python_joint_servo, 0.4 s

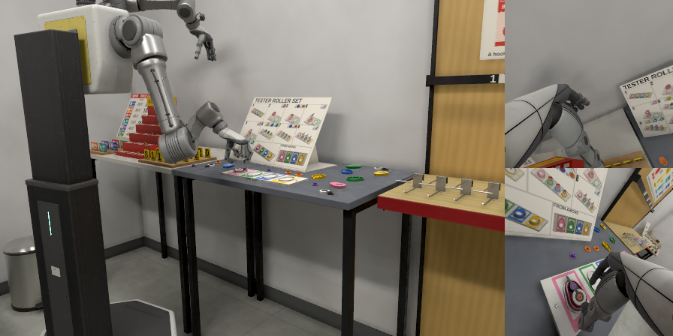R joints -6 22 -23 118 -20 -105 90, 426 -368 901, 2 0 -100, 34 -94 0, 23, tips 15 23 123, 17 78 124, 7 47 80, -11 44 71. L joints 114 37 -89 78 -95 72 -112, 674 -41 1348, 0 0 -100, -100 0 0, 104, tips 9 10 133, 25 -112 135, 7 -113 135, -11 -113 131. Torso joints 892. Base. Camera -933 -1251 1196, 84 51 -19, 51 -86 -3
right.servo_j([-0.105, 0.389, -0.401, 2.067, -0.347, -1.829, 1.568])
right.gripper.move(0.023)
right.move_thumb(0.015, 0.023, 0.123)
right.move_index(0.017, 0.078, 0.124)
right.move_middle(0.007, 0.047, 0.080)
right.move_ring(-0.011, 0.044, 0.071)
left.servo_j([1.998, 0.641, -1.559, 1.357, -1.651, 1.255, -1.959])
left.gripper.move(0.104)
left.move_thumb(0.009, 0.010, 0.133)
left.move_index(0.025, -0.112, 0.135)
left.move_middle(0.007, -0.113, 0.135)
left.move_ring(-0.011, -0.113, 0.131)
torso.move(0.892)
base.move(0.000, 0.000, 0.000)

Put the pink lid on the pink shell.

right.servo_j([-0.155, 0.516, -0.287, 2.164, -0.204, -1.761, 1.466])
right.gripper.move(0.032)
right.move_thumb(0.014, 0.018, 0.123)
right.move_index(0.016, 0.083, 0.124)
left.servo_j([1.998, 0.641, -1.559, 1.359, -1.653, 1.254, -1.956])
torso.move(0.893)
